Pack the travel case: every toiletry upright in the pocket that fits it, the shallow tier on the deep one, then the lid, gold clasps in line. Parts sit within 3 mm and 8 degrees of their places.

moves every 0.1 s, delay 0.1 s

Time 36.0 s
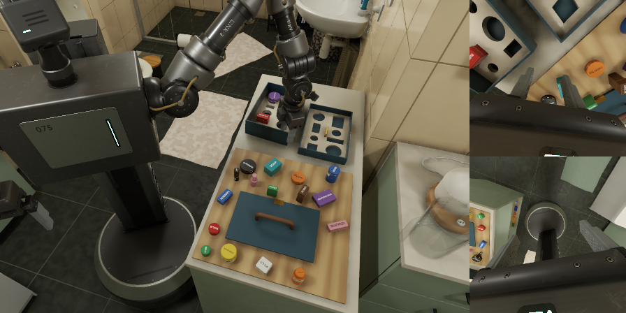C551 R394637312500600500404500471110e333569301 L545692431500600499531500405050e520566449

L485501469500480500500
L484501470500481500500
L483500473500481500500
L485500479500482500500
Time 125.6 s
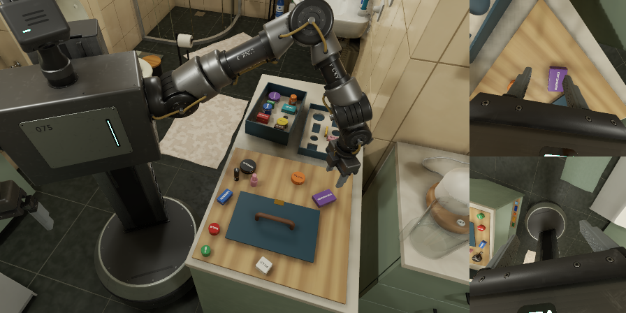C551 R394637312500600500404500471110e333569301 L580699390501600500529500404057e544586423

L485504477500490500500
L489509486499494500500
L495514493499497500500
L498519498
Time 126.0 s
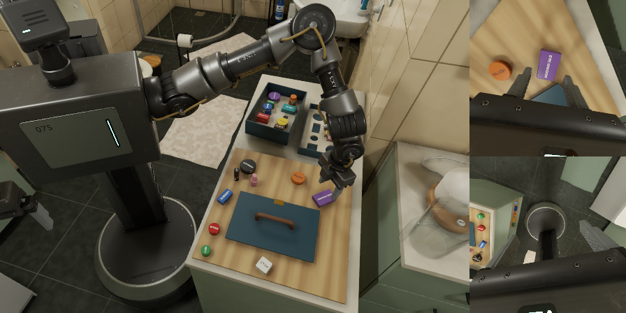C551 R394637312500600500404500471110e333569301 L575701382501600500541500409057e546588419

L500522500500499500500
L500522500
L501518500
L500511500
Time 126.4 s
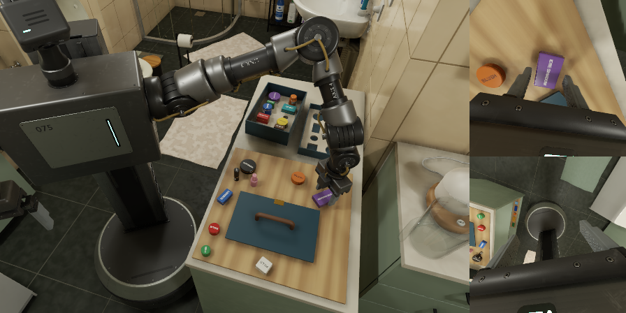C551 R394637312500600500404500471110e333569301 L574710381500600500542500409057e549595418

L500506501
L500503500
hold
hold
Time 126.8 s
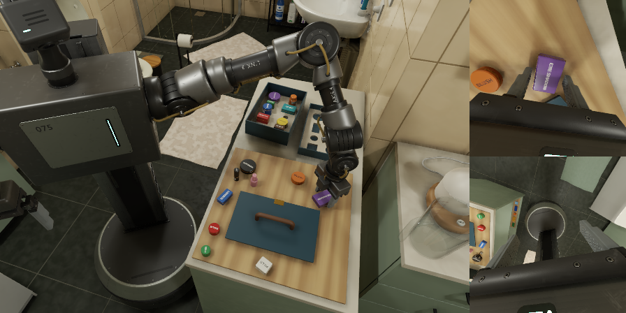C551 R394637312500600500404500471110e333569300 L574713381500600500542500409057e550598418

hold
L500499500500500500460
L499499500500500500460
L500499500500500500460e499497497
L500500500500500500460
L500500500500500500460
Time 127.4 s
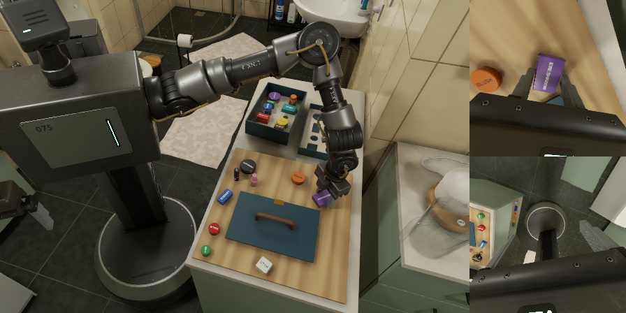C551 R394637312500600500404500471110e333569301 L574713381500600500542500409044e550597418

L499500500500500500490
L500500501500500500490
L500500501500500500490
L500500500
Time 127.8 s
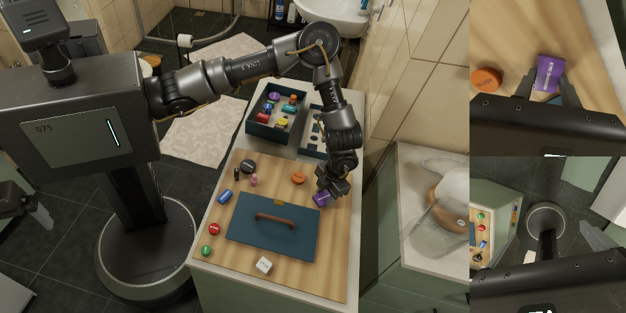C551 R394637312500600500404500471110e333569301 L574713381500600500542500409043e550597417

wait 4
L499497500
L499493500
L499484501
L500476501
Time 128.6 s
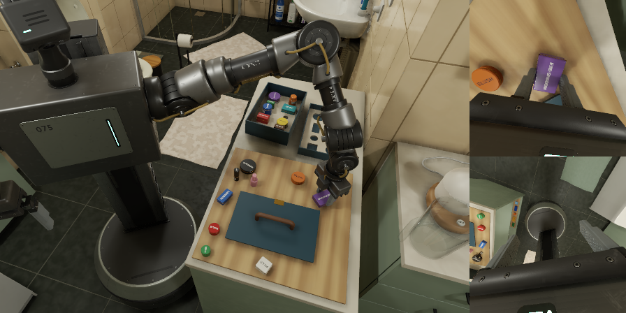C551 R394637312500600500404500471110e333569301 L574712381500600500542500409043e549596418

L500472500
L499473500
L500481502
L503489505500498500500
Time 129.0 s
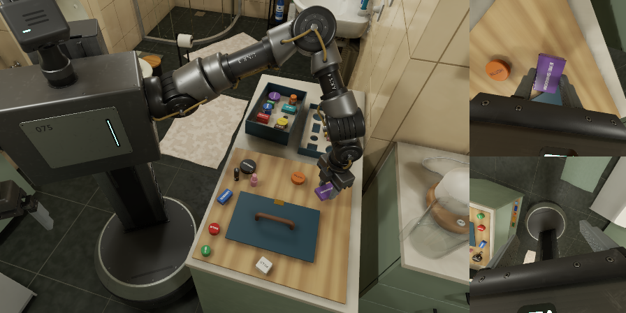C551 R394637312500600500404500471110e333569301 L574703381501600500542500409043e546589419

L509496511500495501500
L516499518500493500500
L522500527500491500500
L526500533500489500500
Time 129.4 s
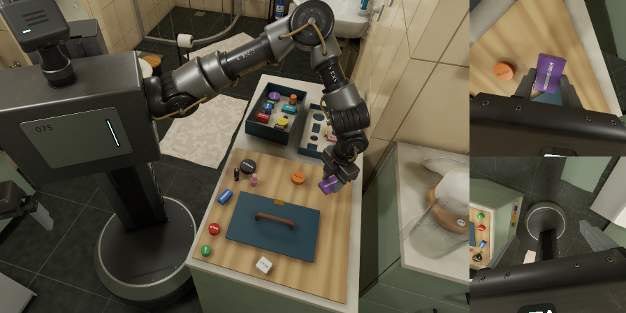C551 R394637312500600500404500471110e333569301 L577698384500600500546500411043e545587422

L528500540501488500500
L527499543501488499500
L526499544500488499500
L524499545500488500500
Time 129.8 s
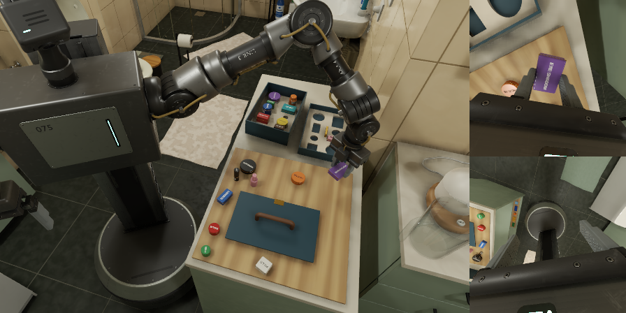C551 R394637312500600500404500471110e333569301 L589699401500600500561500421043e545589429

L522500548500488500500
L521500550500489500500
L517499551500489500500
L514498552501488500500
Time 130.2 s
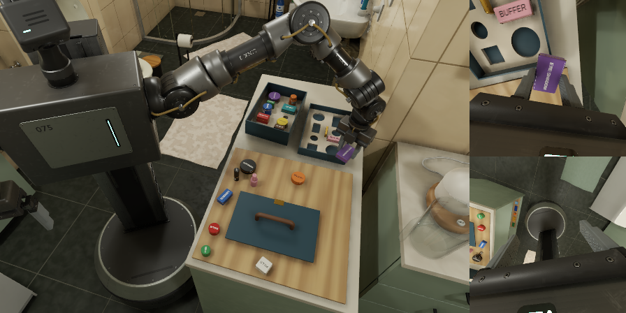C551 R394637312500600500404500471110e333569301 L597698418500600499572500431043e545593435

L511499552501488499500
L509500554501488499500
L507500554500488500500
L505500553500489500500
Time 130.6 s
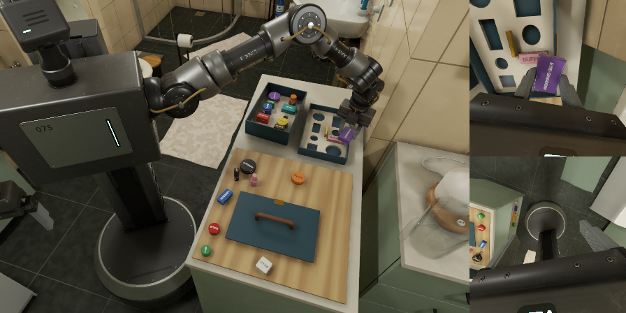C551 R394637312500600500404500471110e333569301 L603698443500600500584500446043e544596442

L504501550500489500500
L502501546501489500500
L501500537501489500500
L500500528501491500500
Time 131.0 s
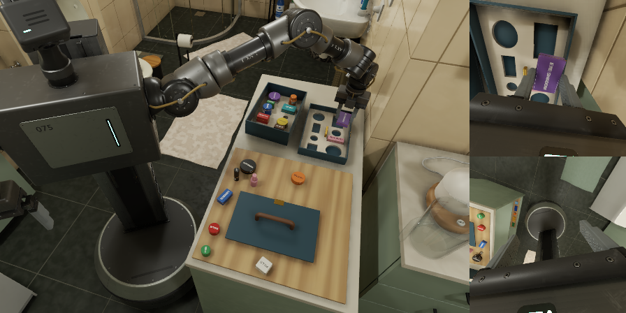C551 R394637312500600500404500471110e333569301 L605699462500600499591500459043e543602449

L501501517500494500500
L501504510500497500500
L501510504
L501516501
